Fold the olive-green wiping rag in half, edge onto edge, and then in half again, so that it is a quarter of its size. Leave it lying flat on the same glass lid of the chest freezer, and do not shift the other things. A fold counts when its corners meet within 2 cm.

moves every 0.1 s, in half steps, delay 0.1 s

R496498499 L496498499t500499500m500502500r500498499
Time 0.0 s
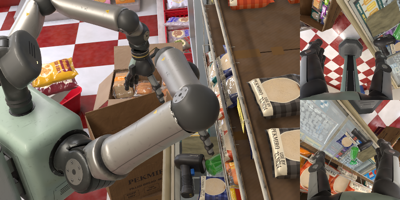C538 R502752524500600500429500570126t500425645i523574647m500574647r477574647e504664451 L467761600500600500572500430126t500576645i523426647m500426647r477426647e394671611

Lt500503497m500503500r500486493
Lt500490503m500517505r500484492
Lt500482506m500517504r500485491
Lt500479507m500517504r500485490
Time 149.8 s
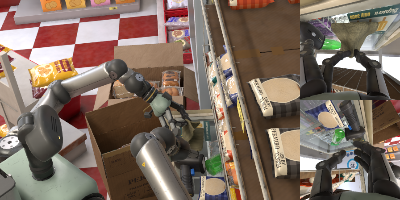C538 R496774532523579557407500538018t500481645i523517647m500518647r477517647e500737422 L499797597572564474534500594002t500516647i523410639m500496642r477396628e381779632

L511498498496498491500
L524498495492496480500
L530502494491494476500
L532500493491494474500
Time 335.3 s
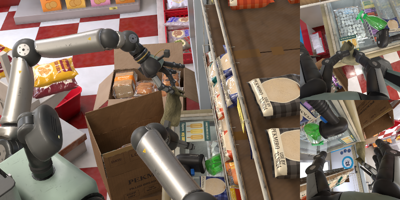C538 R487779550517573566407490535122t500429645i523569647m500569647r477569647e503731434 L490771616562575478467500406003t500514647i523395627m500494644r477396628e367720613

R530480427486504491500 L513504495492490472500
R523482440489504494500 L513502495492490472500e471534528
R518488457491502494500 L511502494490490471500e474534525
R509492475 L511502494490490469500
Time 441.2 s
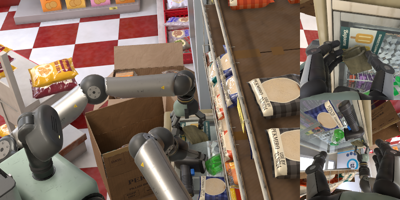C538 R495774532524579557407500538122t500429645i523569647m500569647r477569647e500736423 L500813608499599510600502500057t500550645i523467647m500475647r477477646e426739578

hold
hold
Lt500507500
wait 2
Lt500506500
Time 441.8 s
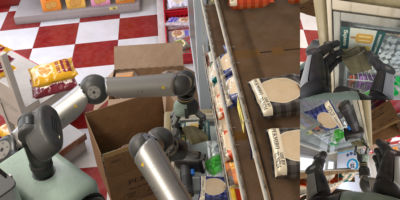C538 R495774532524579557407500538122t500429645i523569647m500569647r477569647e500736423 L500813608499599510600502500058t500551645i523467647m500475647r477477646e426739578

Lt500505500
hold
Lt500504500
Lt500504500
Lt500504500
Lt500504500
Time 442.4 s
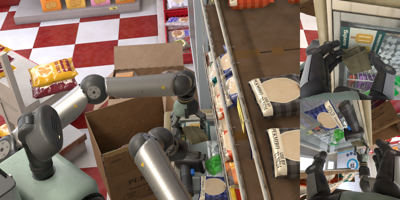C538 R495774532524579557407500538122t500429645i523569647m500569647r477569647e500736423 L500813608499599510600502500066t500559645i523467647m500475647r477477646e426739578

Lt500504500
Lt500504500
L496496499t500504500
L497486497498498500500t500503500
L495474495497494497500t500502500
L489470494497490497500
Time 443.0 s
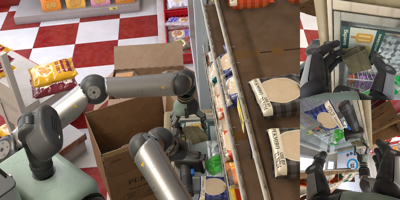C538 R495774532524579557407500538122t500429645i523569647m500569647r477569647e500736423 L500812607498600510600502500072t500565645i523467647m500475647r477477646e426739577

L483474492497488497500
L478486489495486497500
L472492488495484497500
L469496485493484496500e465476537
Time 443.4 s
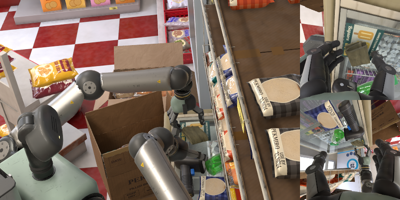C538 R495774532523579557407500538122t500429645i523569647m500569647r477569647e500736423 L498807606500600507600499509073t500566645i523467647m500475647r477477646e423735580

L469496485493484496500
L467496484493484496500
L470496485495486497500
L482496490497490497500
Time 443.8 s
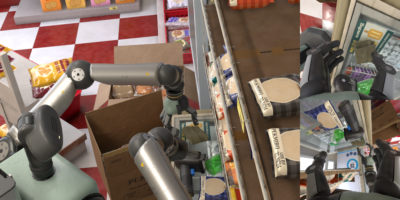C538 R495774532523579557407500538122t500429645i523569647m500569647r477569647e500737423 L493807603502600503598497520073t500566645i523467647m500475647r477477646e414730589

L493498496
hold
hold
Lt500492501i500506500m500504500r500502500
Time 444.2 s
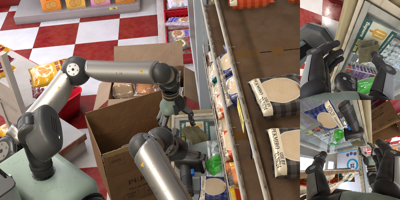C538 R495774532523579557407500538122t500429645i523569647m500569647r477569647e500737423 L490807601504600501597496526073t500566645i523467647m500475647r477477646e411729592

Lt500491501i500505500
Lt500491501i500505500m500503500
Lt500492500i500505500
Lt500493500i500505500
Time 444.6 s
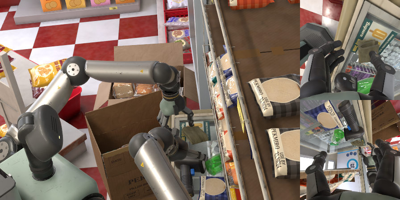C538 R495774532523579557407500538122t500429645i523569647m500569647r477569647e500737423 L490807601504600500597496525063t500559646i523472647m500479647r477479646e411729592

Lt500493500i500505500
Lt500493499i500504500
Lt500494499i500503500
hold
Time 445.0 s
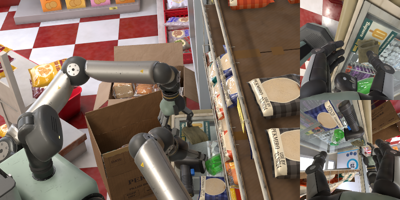C538 R495774532523579557407500538122t500429645i523569647m500569647r477569647e500737423 L490807601504600500597496525055t500552646i523477647m500479647r477479646e411729592

hold
hold
L493498496
L489500494
L489502494e497492497
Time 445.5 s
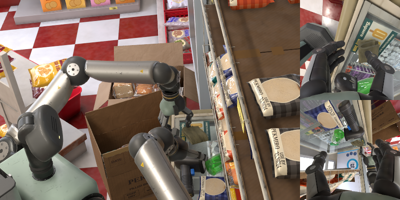C538 R495774532523579557407500538122t500429645i523569647m500569647r477569647e500737423 L489807601504600500597496525051t500547645i523479647m500479647r477479646e411729592

L493506496e497492495
L495508497
L496508499
L496510499
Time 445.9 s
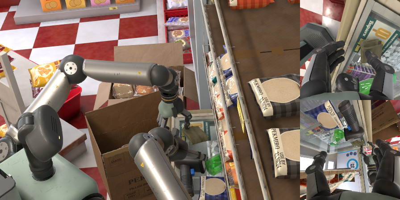C538 R495774532523579557407500538122t500429645i523569647m500569647r477569647e500737423 L488808600504600501597496525051t500547645i523479647m500479647r477479646e409728593

L498510500
L498506500
hold
hold
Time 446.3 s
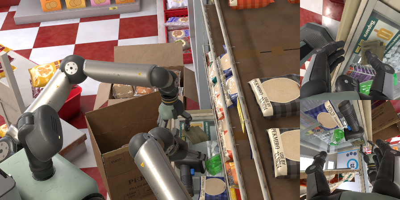C538 R495774532523579557407500538122t500429645i523569647m500569647r477569647e500737423 L488810600504600500597496525051t500547645i523479647m500479647r477479646e410729594

L494498499
hold
L492498500
L492500498
